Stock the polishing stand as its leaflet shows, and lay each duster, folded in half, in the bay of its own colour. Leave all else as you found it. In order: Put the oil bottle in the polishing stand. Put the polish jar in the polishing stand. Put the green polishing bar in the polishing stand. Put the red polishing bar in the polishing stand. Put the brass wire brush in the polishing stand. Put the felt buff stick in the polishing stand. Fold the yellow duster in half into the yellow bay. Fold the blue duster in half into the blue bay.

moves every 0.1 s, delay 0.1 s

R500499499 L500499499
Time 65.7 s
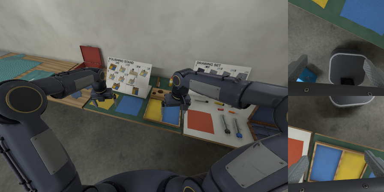C545 R540624342500600500400500491110e574538277 L441635361500600500600500509110e427547290

B504501495
B515505482
B530509466
B543513451
B552515441
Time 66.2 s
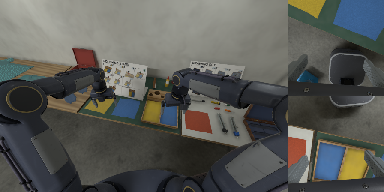C545 R540624342500600500400500491110e574538277 L441635362500600500600500509110e427547287

B555516438
B555515436
B550514442
B539511454
B528508468
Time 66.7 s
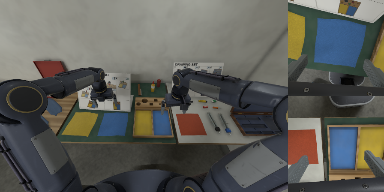C545 R540624341500600500400500491110e575538275 L441635361500600500600500509110e427547289

B512504486
hold
hold
hold
hold
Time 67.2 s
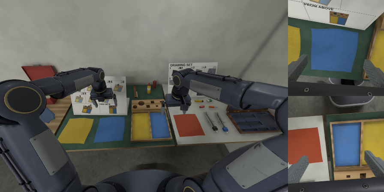C545 R540624342500600500400500491110e574538277 L441635361500600500600500509110e427547290

hold
hold
hold
L502495506502494499500
L503490513504487498500
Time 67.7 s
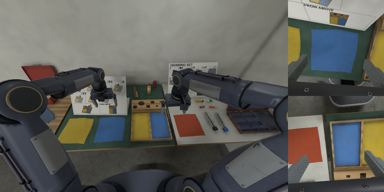C545 R540624342500600500400500491110e574538277 L441634363500600501599499512110e427547290

L504487515505484498500
L504487515505484498500
L505487515505485497500
L505487516505485497500
L505488516505485498500
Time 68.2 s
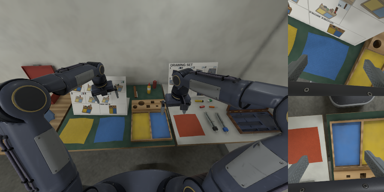C545 R540624342500600500400500491110e574538277 L443628370503600509593494537110e429547291

L505488515504484498500
L504488515504484497500
L505488516505485497500
L505488516505485498500
L504488515505484498500
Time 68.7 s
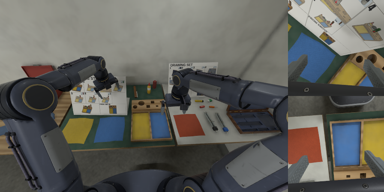C545 R540624342500600500400500491110e574538277 L445622379504598518578486561110e432547292

L504488515505485498500
L503487515505485498500
L503487515505484497500
L504487515505484497500
L503488515505485498500
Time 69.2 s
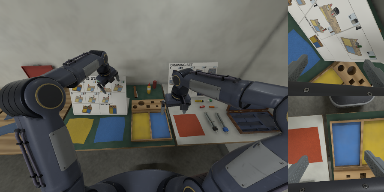C545 R540624342500600500400500491110e574538277 L447615389501596528553476581110e437548295

L503488514505485498500
L503487514505484498500
L504487515505485498500
L503488515505485498500
L503487515505485497500
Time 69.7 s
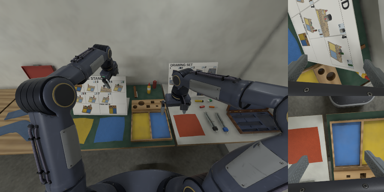C545 R540624342500600500400500491110e574538277 L449610397496594535530468590110e442549298

L503488515505484497500
L503488514505485498500
L503488514505485498500
L502488513505486498500
L501492507503491499500
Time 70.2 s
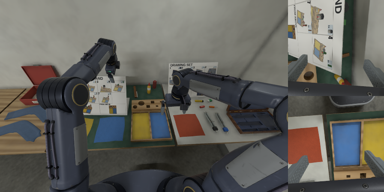C545 R540624342500600500400500491110e574538277 L450603405489591541502459591110e448552302

hold
L499499499
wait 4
L499499498
hold
hold
hold
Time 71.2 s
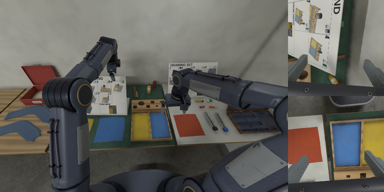C545 R540624342500600500400500491110e574538276 L450602406487590542498458591110e450553303

B504500500
B516500499
B532500498
B544500498
B548500498
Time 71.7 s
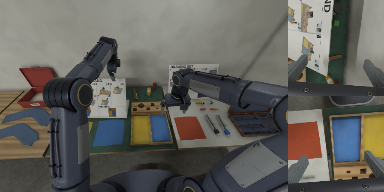C545 R540624342500600500400500491110e574538276 L450602407487590542498457590110e450553302

B543500498
R500498496 B533500498
B516500499
hold
hold
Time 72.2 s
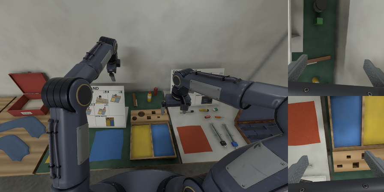C545 R540624341500600500400500491110e574538275 L450602405487590542497458591110e450552302

hold
hold
hold
hold
hold
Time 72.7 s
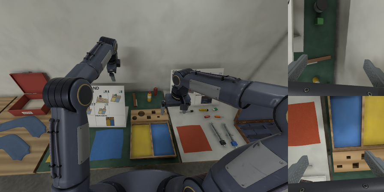C545 R540624342500600500400500491110e574538276 L450602406487590542497458591110e450553303

L496501488498506501460
L493502478496513502460
L491502473496516502460
L491502474496516502500
L491502473495515503500
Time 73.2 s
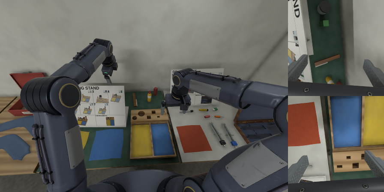C545 R540624342500600500400500491110e574538277 L447603398492592539515462591102e445549298

L492502473495515503461
L491502473495515502500
L491502473495515502500
L491502473495516502500
L491502473495516502500
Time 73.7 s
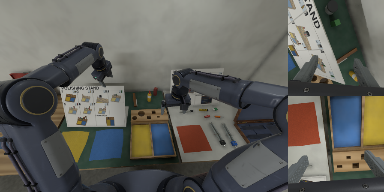C545 R540624342500600500400500491110e574538277 L443605382499595532545472585055e436542286

L491502473495515502500
L491502473495515503500
L490502472495516503500
L490502473495515502500
L490503472495515502500
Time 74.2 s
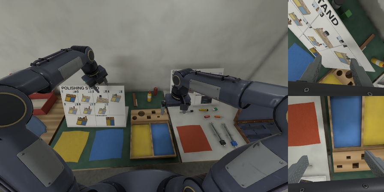C545 R540624342500600500400500491110e574538277 L438607368502597523569482570056e429540277

L491502473495515502500
L491503472495515503500
L492503473496515503500
L493503473495515502500
L492502473495515502500
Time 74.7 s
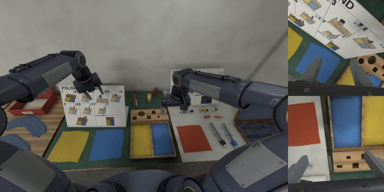C545 R540624342500600500400500491110e574538277 L433608354503599514587490549056e426538268

L491502474495515503500
L490502473495515503500
L489502473495516502500
L490502472495516502500
L491502473496515502500
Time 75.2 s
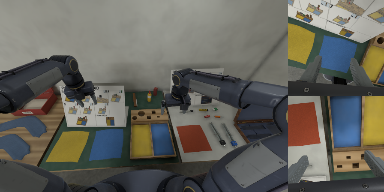C545 R540624342500600500400500491110e574538277 L429610341502600505597497525056e424537262

L491501475496514502500
L494500485497509502500
L498500495
hold
hold
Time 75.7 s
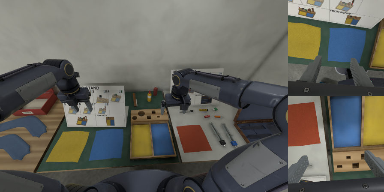C545 R540624342500600500400500491110e574538277 L426610333500600500600500508056e422537256

R500499499
R500495499e500496501 L500495499e500496500
R500488499e500488501 L500487499e500488500
R500480499e500481500 L500479499e500481500
R500474499e500479499 L501474499e500479500
R500473499e500479499 L501473499e500479500
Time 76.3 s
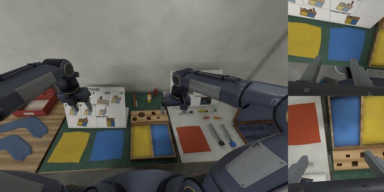C545 R540623342500600500400500491110e574537277 L426610333500600500600500509056e422536256

R500478499e500480500 L500478499e500480500
R500480499e500480501 L500480499e500480500
R501479499e500479501 L500480498e500479500
R501479499e500479501 L500479498e500479500
R500481499e499479502 L500481499e500479501
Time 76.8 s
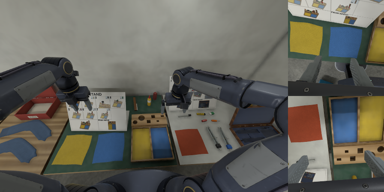C545 R540622342500600500400500491110e575537276 L426609333500600500600500509056e422536256

R500488499e499482503 L501488499e500482502
hold
hold
hold
L500498499
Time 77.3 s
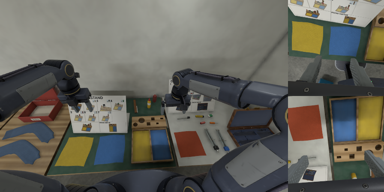C545 R540624342500600500400500491110e574538277 L426611333500600500600500509056e422537256

hold
B501501500
B505507500
B511517500
B517528500
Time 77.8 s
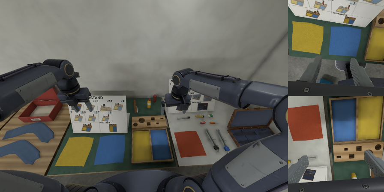C545 R539624342500600500400500491110e572538278 L426610334499600500600500509056e420537258

B522537500
B527544500
B530549500
B533553499
B534555499
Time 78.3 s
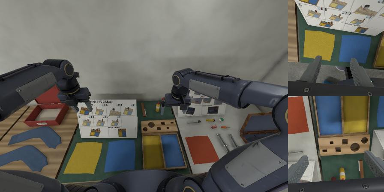C545 R540624342500600500400500491110e574538277 L426610333500600500600500509056e422537257

B535557500
B533554500
B531550500
B528546500
B523538500
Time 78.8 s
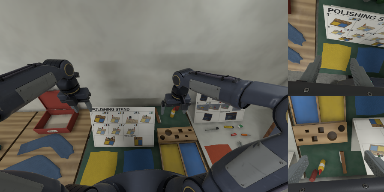C545 R540624342501600500400501491110e572538278 L426611333500600500600500509056e420537257

B518529500
B512519500
B505509500
hold
hold
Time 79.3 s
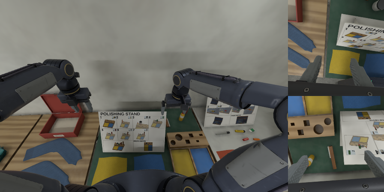C545 R540624342501600500400501491110e575538276 L427611333500600500600500509056e423537255

hold
hold
hold
hold
hold
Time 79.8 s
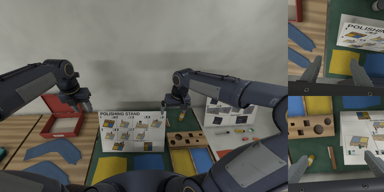C545 R540624342500600500400500491110e574538277 L426611333500600500600500509056e422537256

R510504507500494500460
R519509516500487500460
R523512521500485500460
R521511520501485500500
R521510520501485500461
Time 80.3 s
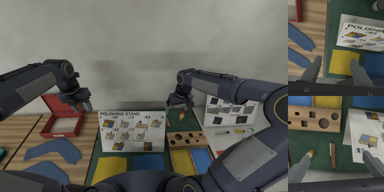C545 R547628349500600499403500474096e574539281 L426610333500600500600500509056e422537256

R522510520501485500500
R522511520500485500500
R522510519500485500500
R521511519501485500500
R520513519501485500500
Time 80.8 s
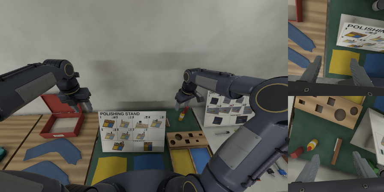C545 R559635361500600500416500446064e577544292 L426610333500600500600500509056e422537256

R518517518501485499500
R517521518501485499500
R516524519500485500500
R516526519500485500500
R515528518501485500500
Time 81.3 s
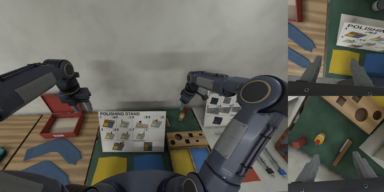C545 R568647372500600500435500424064e580552303 L426610333500600500600500509056e422537256

R514528517501485500500
R515529517500484500500
R515530517500485500500
R514529517501485500500
R512527515501486500500
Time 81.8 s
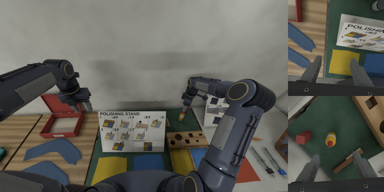C545 R575661381500600500456500410064e583562312 L426610333500600500600500509056e422537256

R507516509501491500500
hold
R500499499
hold
hold
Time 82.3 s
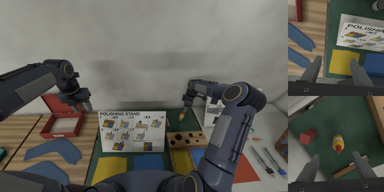C545 R578667384499600501466500406064e585568317 L426610333500600500600500509056e422537256

hold
R499498499
hold
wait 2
R498519496500500499500
R497539494
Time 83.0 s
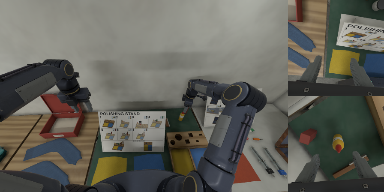C545 R578667384500600501466501406064e584569318 L426610333500600500600500509056e422537256

R498550495
R500548497
R500539498
R501523499
R501510499
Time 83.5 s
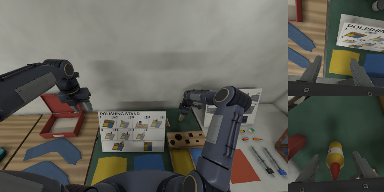C545 R577690383500600500466500406064e584579324 L426610333500600500600500509056e422537256

hold
hold
R499499499500500500494
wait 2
R500499499
hold
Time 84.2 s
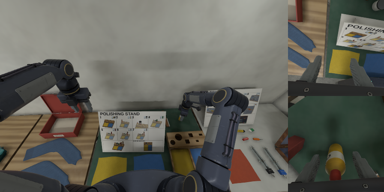C545 R577693383500600500466500406064e585581325 L426610333500600500600500509056e422537256

R500499499500500500494
hold
R500499499500500500494
hold
R500499499500500500494
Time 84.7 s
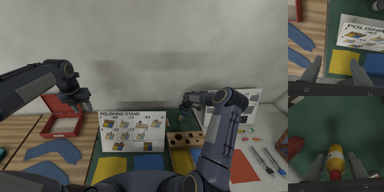C545 R577693383500600500466500406046e585581325 L426610333500600500600500509056e422537256

hold
R500499499500500500494
hold
R500499499500500500494
hold
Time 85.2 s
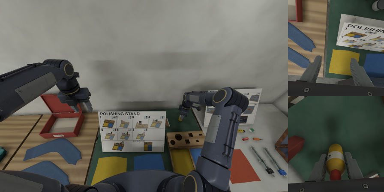C545 R577693383500600500466500406034e585581325 L426610333500600500600500509056e422537256

R500499499500500500494
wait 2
R499483499
R499467498501501500500
R497465492
R496472486
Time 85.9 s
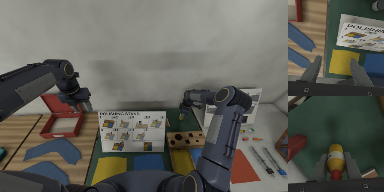C545 R577684382500600501465501406031e585574321 L426610333500600500600500509056e422537256

R496475484
R495476481
R489485471
R482494461
R480498456
